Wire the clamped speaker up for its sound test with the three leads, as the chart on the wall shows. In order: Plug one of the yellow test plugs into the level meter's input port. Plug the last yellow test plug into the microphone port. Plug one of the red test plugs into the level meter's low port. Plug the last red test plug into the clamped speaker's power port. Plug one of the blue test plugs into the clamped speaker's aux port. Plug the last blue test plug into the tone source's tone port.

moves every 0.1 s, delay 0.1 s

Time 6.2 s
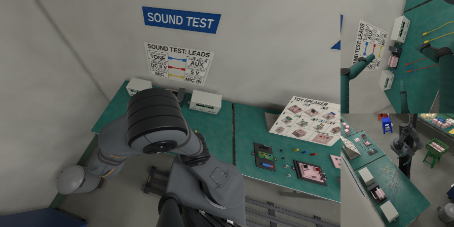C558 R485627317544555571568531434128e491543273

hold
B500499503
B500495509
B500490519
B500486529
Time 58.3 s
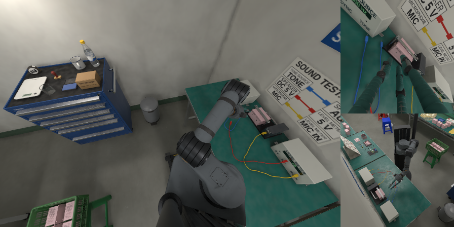C558 R639683364583550523548413513030e564591332

R490505491500491500500
R486506487500487500500
R483507484499484501500
R481508483499482501500
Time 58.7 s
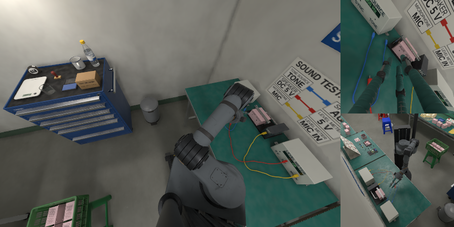C558 R634685360579550535546414521030e566590327

R480510483500481501500
R479511484500481501500
R478511484500482501500
R477510483500482501500
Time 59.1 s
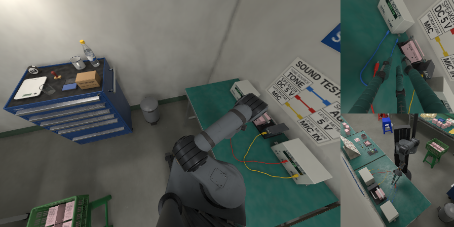C558 R625689353566551555539414533030e574592314

R478509483500481501500
R481509485500481500500
R485515490500483500500e531516468
R489520495500486501500e530519477
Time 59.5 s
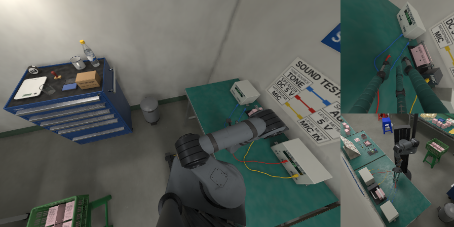C558 R616693347549552570530414543030e584595299

R495520501499491501500
R501515504
R502508503
R501503501500500500500
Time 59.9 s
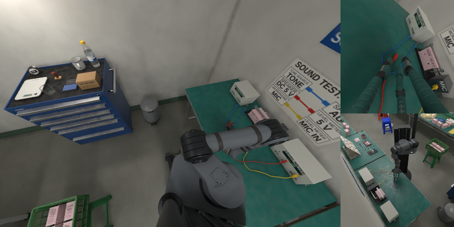C558 R614701347541553574526415546030e592604293

hold
hold
hold
hold
R503502505
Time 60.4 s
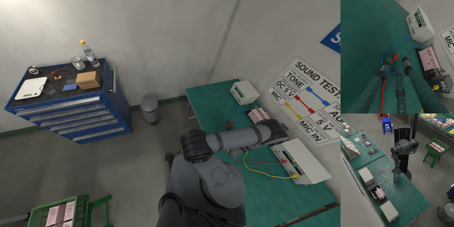C558 R615702347541552574526415546030e592605293

R506505511500499500495
R508508516
R510510517500499500500
R508511514
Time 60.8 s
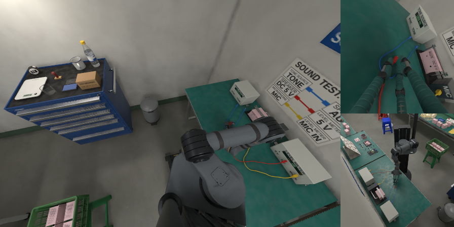C558 R617704352541552575525415546025e593606297

R504510509
R502507503
R500503501499500500476
hold
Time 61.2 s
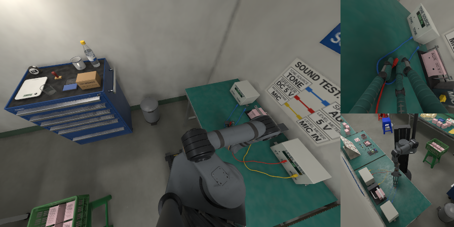C558 R620707356540552575524414546024e593610301

hold
R502502500500500500500
hold
hold
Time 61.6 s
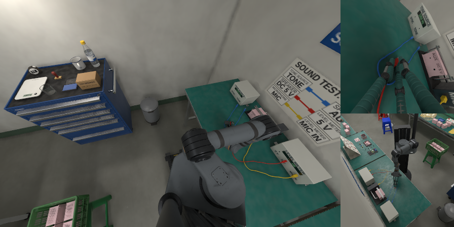C558 R619707355540552575525415546015e593610301

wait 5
R500500500
R501494500
R502487500500501500500
R509480500500506500500
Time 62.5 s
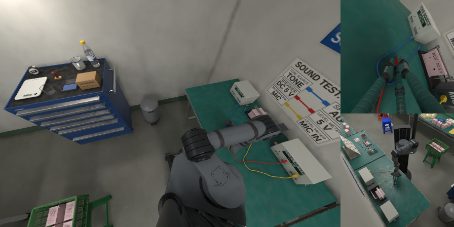C558 R619707355540553575525415546014e593609301

R516478500500511500500
R523484500500515500500
R526492500500518500500
R528497501500519500500
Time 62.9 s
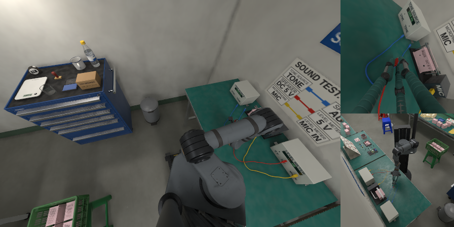C558 R626699355550553569531415543014e589601305

R529498502500519499500
R530499501500520499500
R530499500500520499500
R528498500499520500500
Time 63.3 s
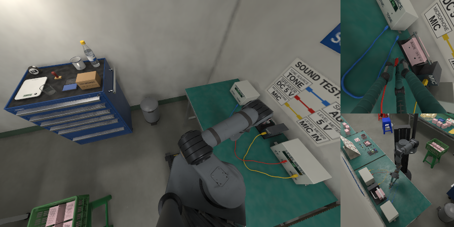C558 R638698355567553552542415532014e584600314

R527498499499519500500
R526497499500518500500
R524497498500517500500
R516499498500513500500
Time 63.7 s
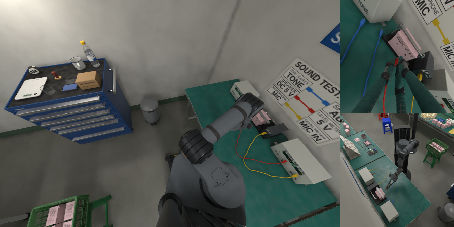C558 R650697355579553532549415520014e580601323

R508500500500508500500
R504501500
R503501500
hold
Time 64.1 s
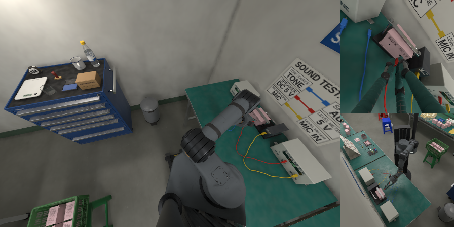C558 R655696355582553521551415513014e579601328

hold
hold
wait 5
R503499500
R505499500
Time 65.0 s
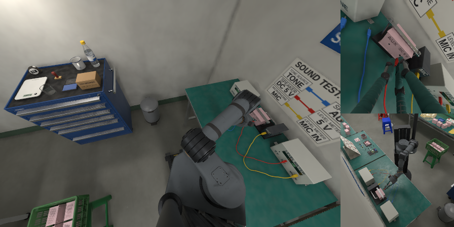C558 R655697355582553522551415513014e580602328

R505499501
R504500502
R504500502
R504500501
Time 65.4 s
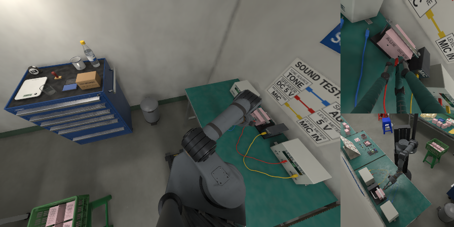C558 R657696355582553522551415513014e581602328

R503499501
R503500501
R504500501
R504500501500500499500
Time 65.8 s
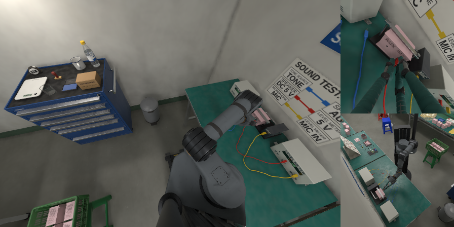C558 R658696356582553521552415513014e582602328

R505500501
R506500502
hold
hold
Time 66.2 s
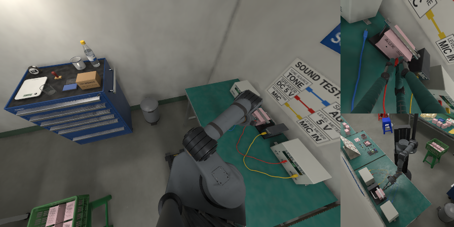C558 R660696356582553521551415513014e583602328

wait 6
R506500502
R508501502
R510501502
R512500503
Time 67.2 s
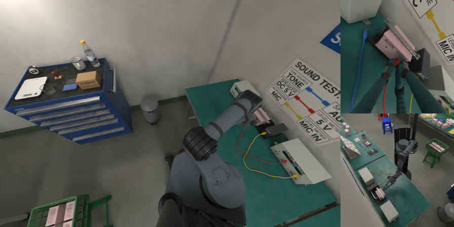C558 R660696356582553521551415513014e583602328

hold
hold
R506499501
R503499500
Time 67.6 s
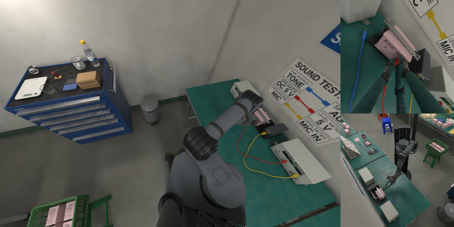C558 R661697356582554521552416513014e584602328

R500499499
R498499498
hold
hold
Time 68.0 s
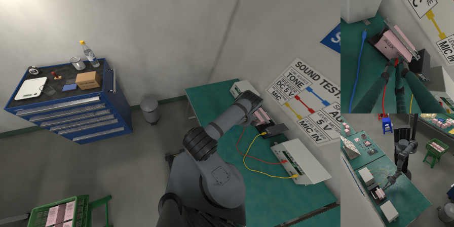C558 R660697356582553522551415513014e582602327

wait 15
R498499499500501500514
R498499499500501500512
hold
hold
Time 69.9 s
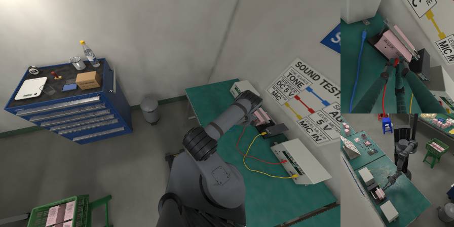C558 R660696356582553521551415513019e582602328

R500499500500500500504
R498496499
R495490498
R489482499500498500500
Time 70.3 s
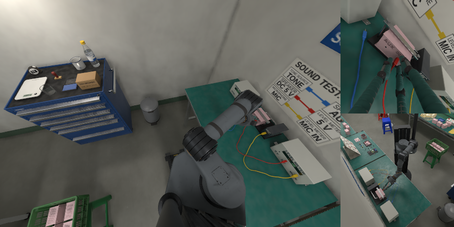C558 R659696356582553521551415513029e582602328

R483475501500496500500
R484478506500491499500
R488491513500486499500
R492502518500484500500
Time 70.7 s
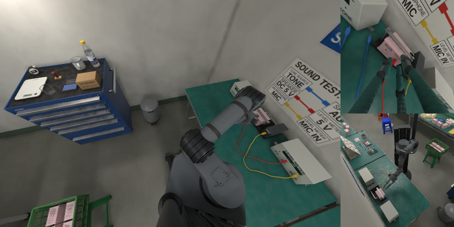C558 R654687357581552527550415516030e578593325

R493504522500482500500
R492502521500482500500
R491503520500482500500
R492505520500481500500
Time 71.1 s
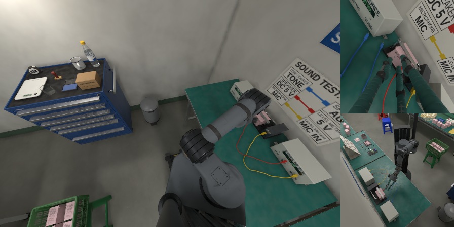C558 R650687365572552546544415528030e581593321

R493507521501481500500
R496517519501485500500
R500531516500490500500
R502532512500494500500
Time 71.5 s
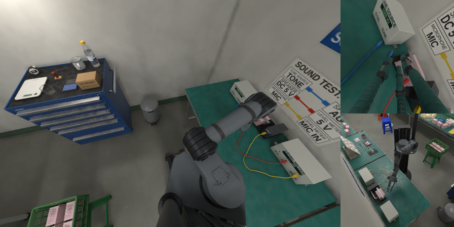C558 R647691373559551562535414538030e588597319

R503523506
R501512502
R500506500
hold
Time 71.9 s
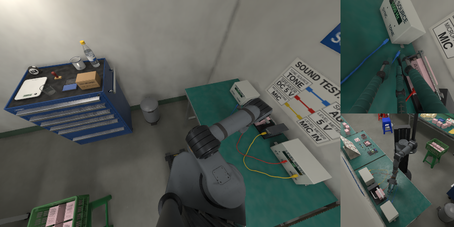C558 R648701377556551565533414539030e592607320

hold
hold
R501501501500500500490
R503503504
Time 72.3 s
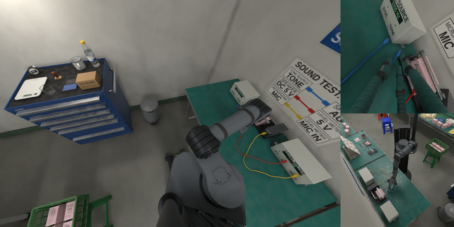C558 R648702377556551565533414539030e592607320

R507506507500500500484
R511509511500499500500
R513512513
R511512510
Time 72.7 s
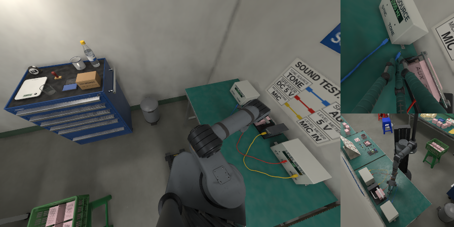C558 R652705381555551566533414539014e593611322

R507509506
R503505502
R500503500500500500486
hold
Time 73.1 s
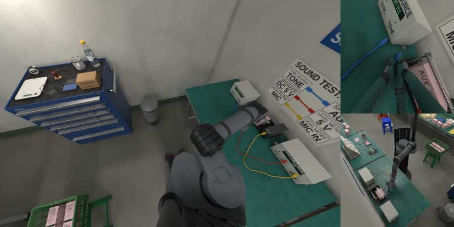C558 R655708383555551566532414539014e596615324

hold
hold
hold
hold
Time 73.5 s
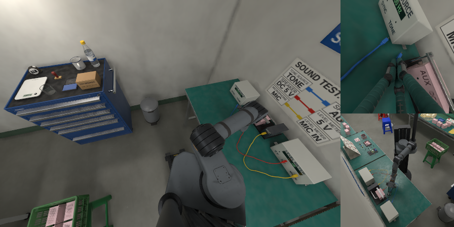C558 R654708383555551566532414539004e595615324

hold
hold
hold
R498500499500501500500
R496500496
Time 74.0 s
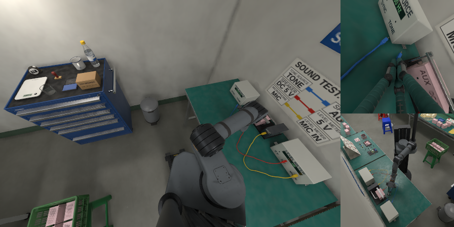C558 R654708383555551566533414539003e595615324

R492500493500502500500
R490500490500504500500
R488499489500505500500
R487500489500505500500
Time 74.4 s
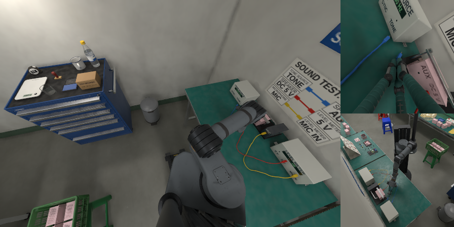C558 R651708379558551564534414538003e593615323

R488500490500504500500
R489500491500504500500
R492500493500503500500
R494500497500502500514
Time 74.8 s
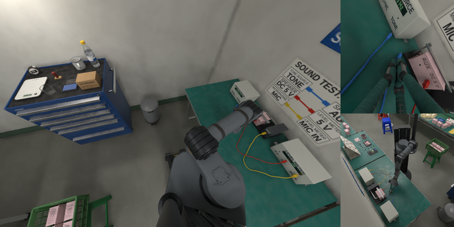C558 R646708375561551560537414536003e588613323

R497500498500501500508
hold
hold
R500500500500500500519
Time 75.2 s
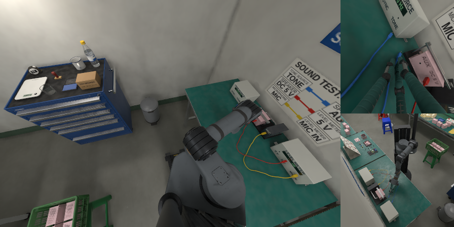C558 R645708374562551559537414535011e587613323

R498495499
R496490496500499500500
R496486496
R497487496500499500500
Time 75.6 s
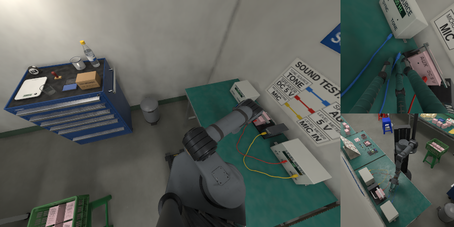C558 R644705373562551560537414535028e586611322

R498491498e495492496
R500495499
hold
hold
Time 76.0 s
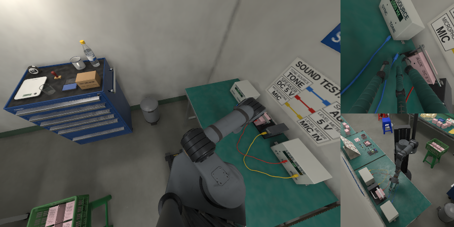C558 R643701373561551560536414536030e585606321

R500501500
hold
R500500501
R504502503500498500500
R508504507500497500493
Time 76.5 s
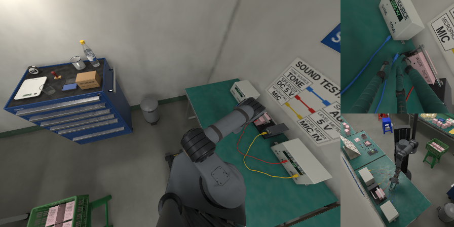C558 R643701373561551560536414536030e585606321

R513507512500496500500
R514510516500495500500
R511512512
R507510507
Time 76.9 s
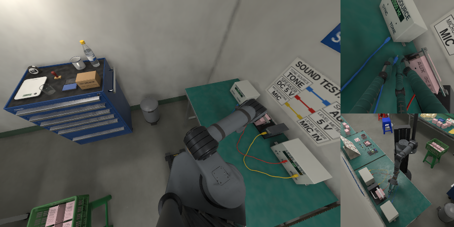C558 R648704377558551564534414538023e589610322

R503505503
R501502500500500500477
R500502500
R500502499
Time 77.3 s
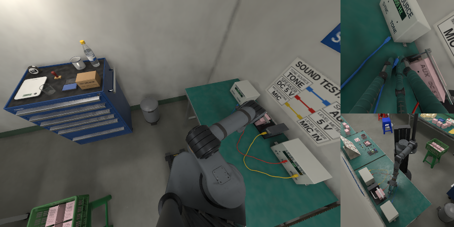C558 R650706379557551564534414538021e591613323

hold
hold
hold
hold
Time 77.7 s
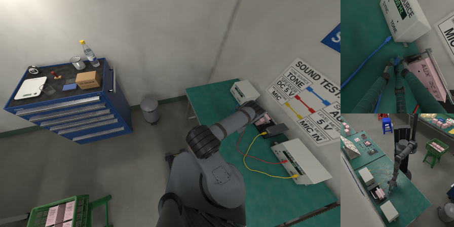C558 R650707379557551564534414538013e591613322

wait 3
R497496499
R493489498
R488478495500502500500
R485472491500506500500
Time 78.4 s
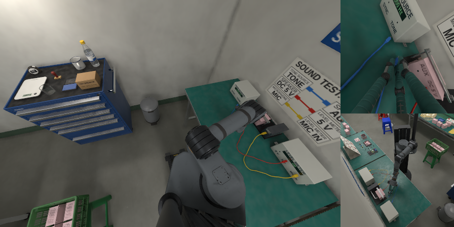C558 R648705378557551564534414538013e590611322

R490479490500512500500
R499490490500516500500
R504497489499518500500
R504498489499519499500
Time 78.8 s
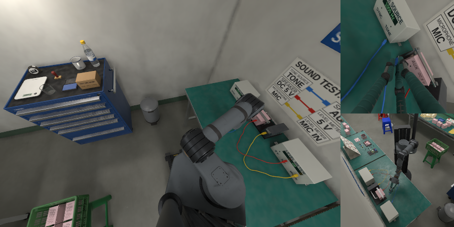C558 R645696374566551555540414532013e581602324

R503497488500519499500
R503498488500519500500
R504498490500518500500
R504499491500516500500
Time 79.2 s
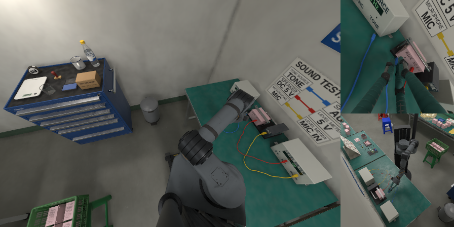C558 R646695369578551535547414521013e574602330

R505501495500511500500
R507502498500506500500
R506502500
R504501501
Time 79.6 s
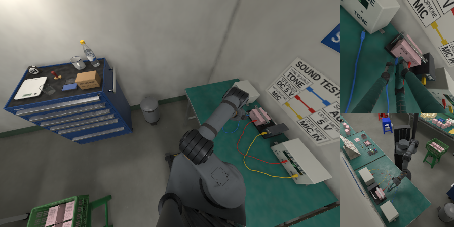C558 R648695367583551522550414513013e571603334

hold
R500500500
hold
hold
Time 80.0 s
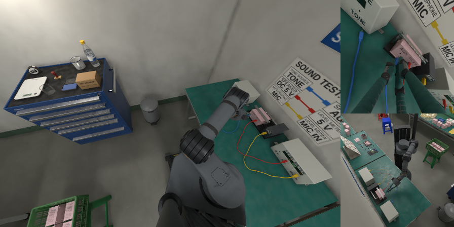C558 R649696367583551522550414513013e572604334

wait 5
R501500500
R504500501
R507500501
R507500501
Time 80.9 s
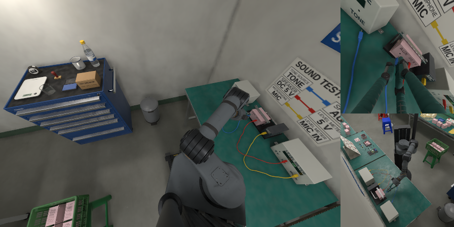C558 R650696367583551522550414513013e572604334

R506500502
R504500502
R503500501
R503500500
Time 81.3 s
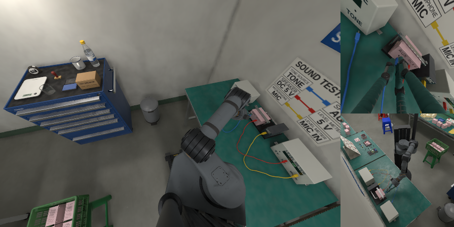C558 R653696368583551522550414513013e574604334

R503500500
R504500501
R504500500
R505499500
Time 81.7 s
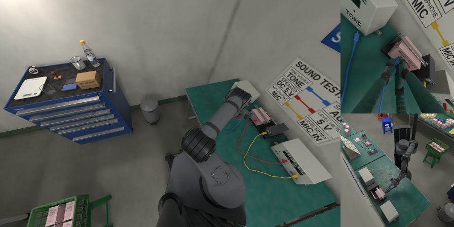C558 R654696368583551522550414513013e575605334

R506499500
hold
hold
hold
